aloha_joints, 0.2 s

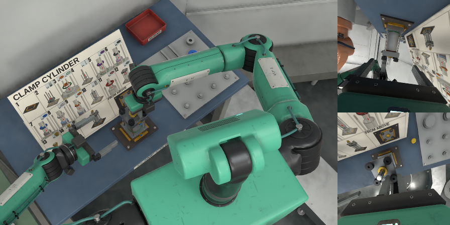R joints 65 22 -81 112 -112 97 82, 462 -15 152, 0 1 -100, 8 -100 -1, 20. L joints 44 64 -84 114 -5 21 55, 463 134 138, 26 -94 -21, 96 26 0, 110. Torso joints 762. Base. Camera -90 230 1436, 36 -22 -91, -46 -89 4
[0.766, 1.114, -1.464, 1.989, -0.091, 0.364, 0.957, 1.00, 1.143, 0.389, -1.418, 1.950, -1.951, 1.690, 1.427, 0.18, 0.762, 0.000, 0.000, 0.000]

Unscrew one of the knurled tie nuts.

[0.766, 1.114, -1.464, 1.989, -0.091, 0.364, 0.958, 1.00, 1.177, 0.392, -1.456, 1.947, -1.927, 1.657, 1.106, 0.11, 0.762, 0.000, 0.000, 0.000]
